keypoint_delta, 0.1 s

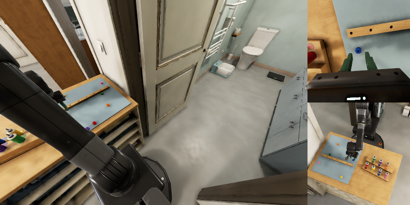R -560 515 395, -1 100 0, 74 0 67, 35. Base. Head -45 48. Camera 576, 0 74 67, 100 0 0

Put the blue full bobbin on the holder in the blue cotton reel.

R499517499500500500500499501 B500500500
